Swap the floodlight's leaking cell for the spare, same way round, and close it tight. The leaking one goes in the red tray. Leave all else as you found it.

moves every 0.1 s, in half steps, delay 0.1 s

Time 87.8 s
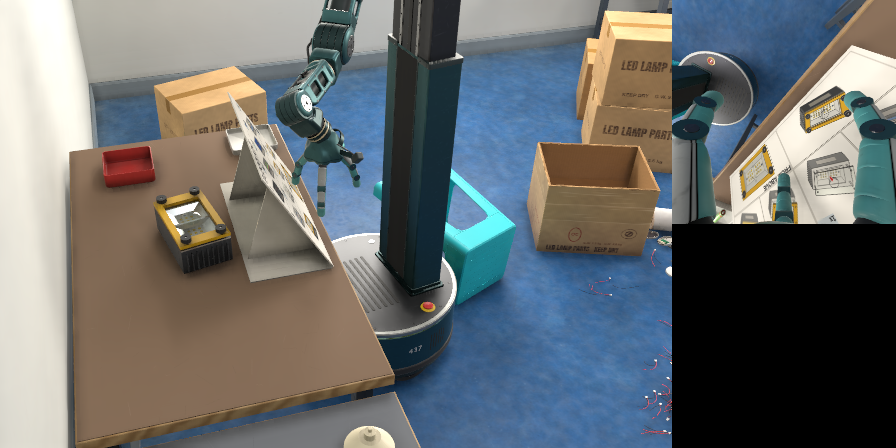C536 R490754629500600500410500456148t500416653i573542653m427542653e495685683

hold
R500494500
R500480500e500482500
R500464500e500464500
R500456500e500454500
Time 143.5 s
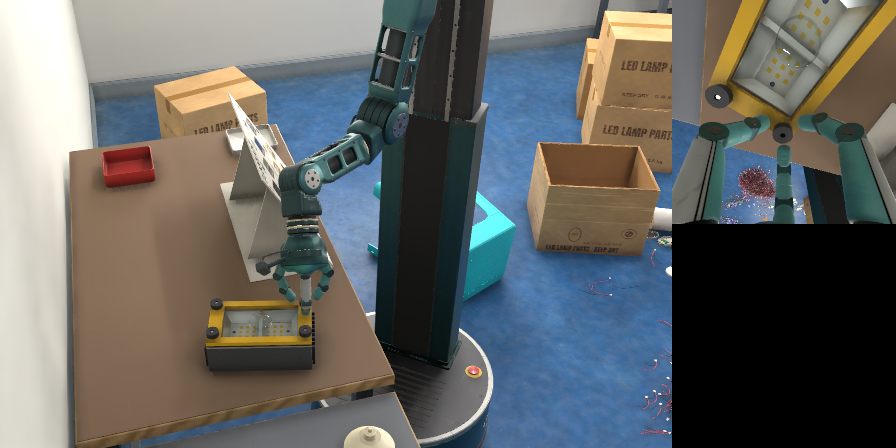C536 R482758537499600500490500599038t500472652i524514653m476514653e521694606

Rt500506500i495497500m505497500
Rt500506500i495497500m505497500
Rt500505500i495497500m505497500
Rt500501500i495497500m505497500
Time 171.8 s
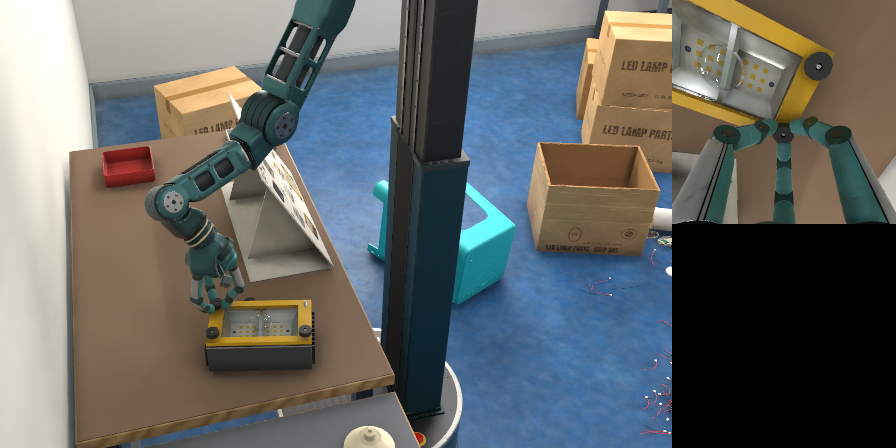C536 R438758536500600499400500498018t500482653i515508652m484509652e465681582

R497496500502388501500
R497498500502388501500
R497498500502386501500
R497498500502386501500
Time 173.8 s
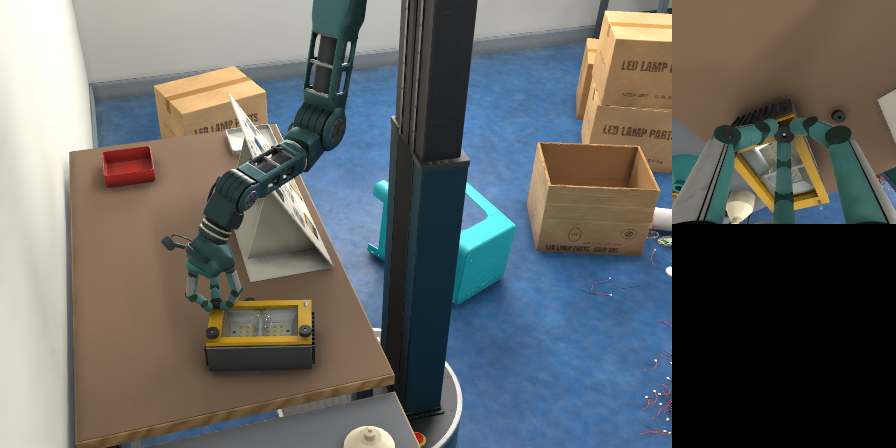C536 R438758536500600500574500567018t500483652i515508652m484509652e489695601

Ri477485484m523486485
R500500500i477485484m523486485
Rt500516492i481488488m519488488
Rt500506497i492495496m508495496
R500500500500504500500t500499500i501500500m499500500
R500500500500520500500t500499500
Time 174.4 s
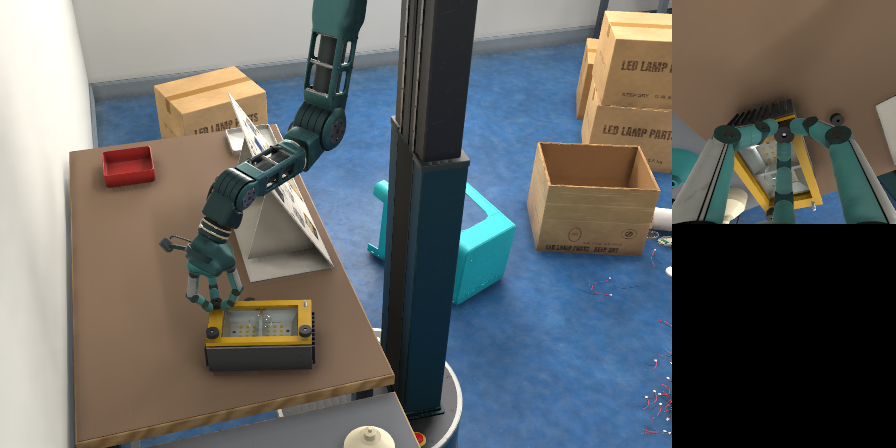C536 R438758536500600500572500569019t500483652i515509652m484509652e489695602

R500500500500540500500t500499500i501501500m499501500
R500498500501568498500t500498500i501501500m499501500
R500496500501590498500t500495499i504502499m496502499
R501496498502604501500t500491499i508504499m493504499
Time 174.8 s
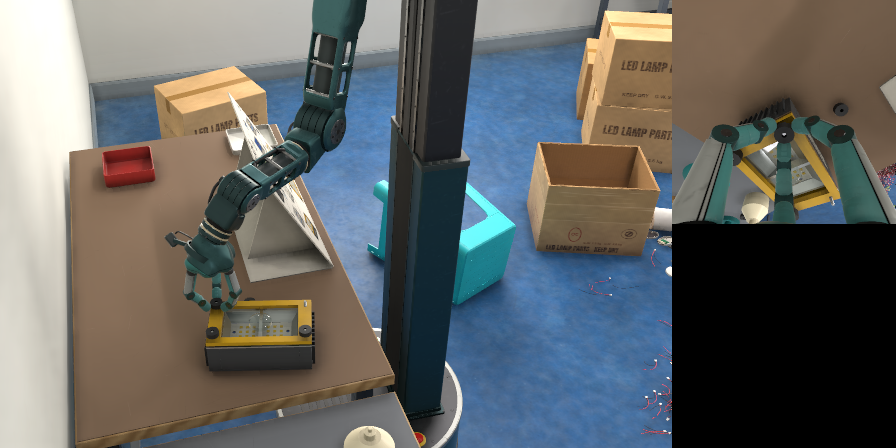C536 R438758536501600500589499546024t500480653i517510653m481511653e489695600

R501498498502610501500t500493500i507504500m494503500
R498500499500612500500
R498500499500612500500
R498500499502612501500
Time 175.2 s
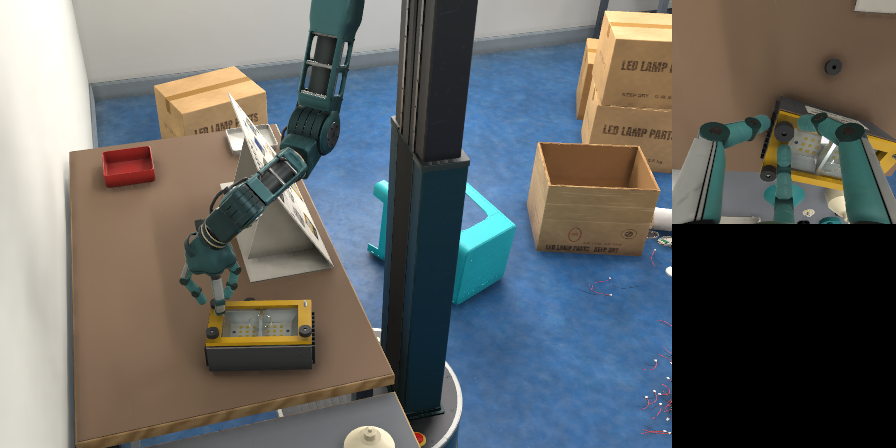C536 R438757536500600499596499471039t500472652i524514652m476514652e485691589

R500500500503612500500
R500500500501610498500
R500498500501610498500
R500498500501610498500
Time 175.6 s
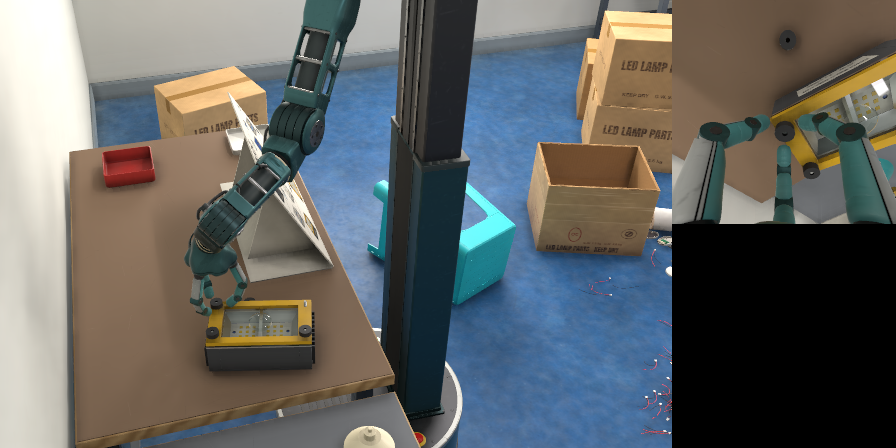C536 R438757536500600500546500411040t500472652i525514652m475514652e477683576

R500498500498612499500
R499500502498612499500
R499500502500610500500
R499498502501610498500
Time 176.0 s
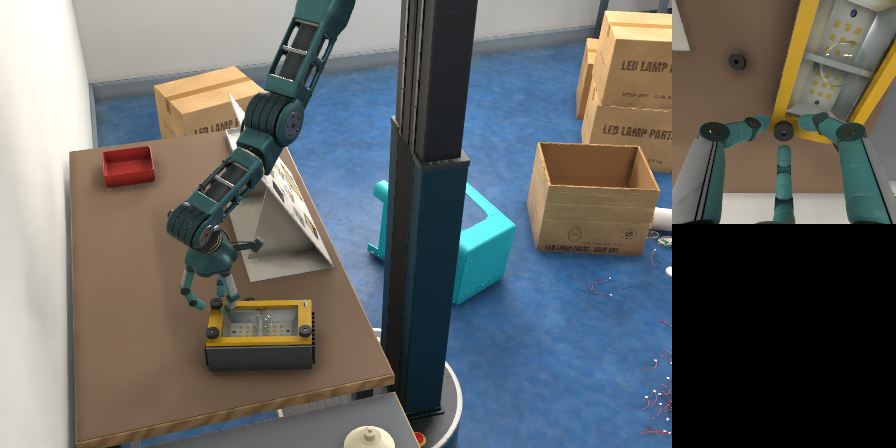C536 R438757536499600500468499405040t500472652i525514652m475514653e467674569

R499500502498610499500
R497500500498612499500
R499500502498612499500
R500500500500610500500
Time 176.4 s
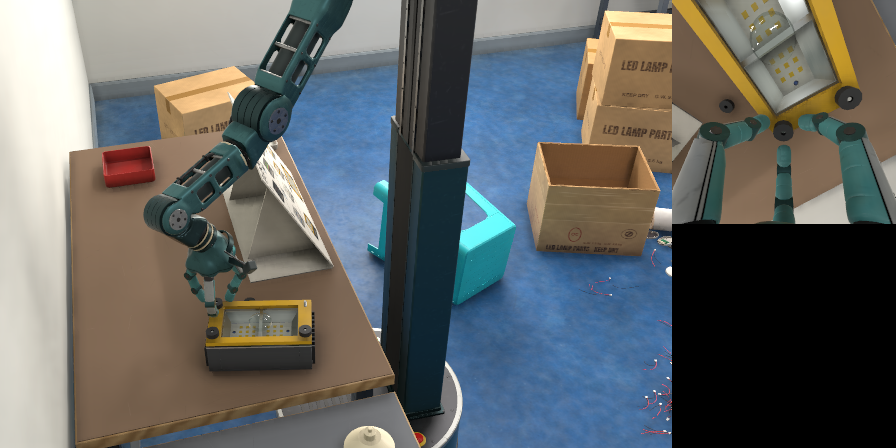C536 R438757536500600501410500457040t500472652i525514652m475514653e462674574

R502502501500608500500
R502504501497596500500
R502506501497578500500
R502504501500548500500
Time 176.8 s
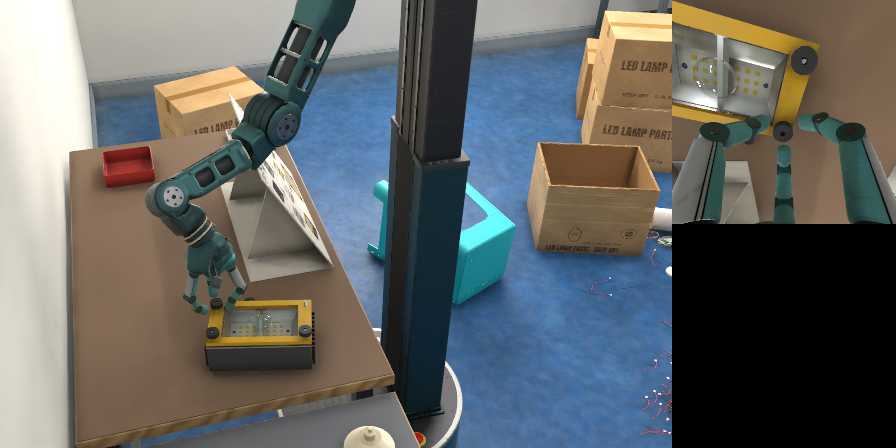C536 R438757536500600500405500532040t500472652i525514652m475514653e467684586

R499502502500520500500
hold
hold
hold
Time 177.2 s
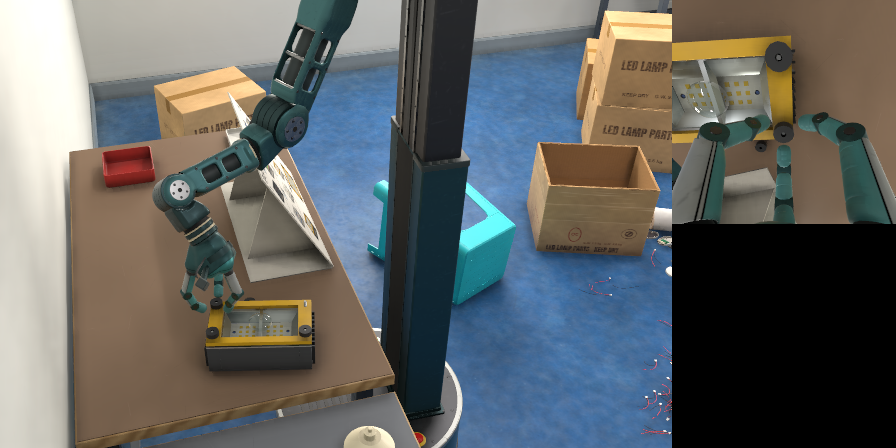C536 R438758536500600500414500552040t500472652i525514652m475514653e469686589

hold
Rt500504500i496498500m504498500
Rt500505500
Rt500505500i496498500m505497500
Rt500505500i496498500m505497500
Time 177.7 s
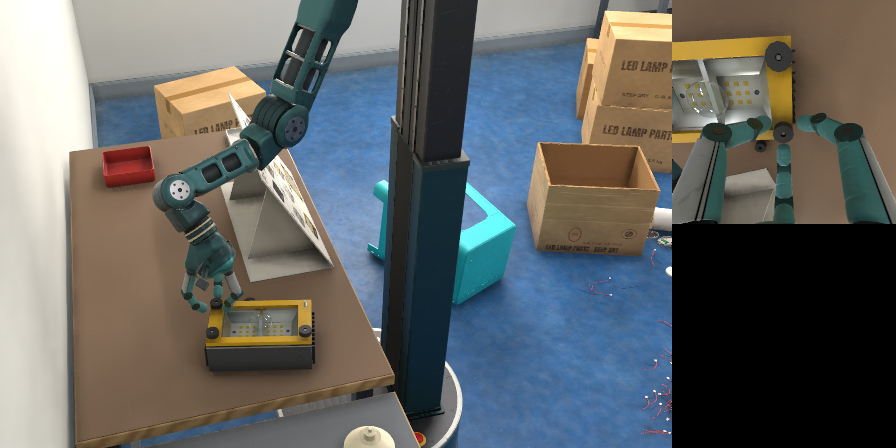C536 R438758536500600500414500551034t500475652i522513652m478513653e469686589

Rt500505500i496498500m505497500
Rt500505500i496498500m505497500
Rt500500499i496498500m505497500
Rt500499500i496498500m501500500
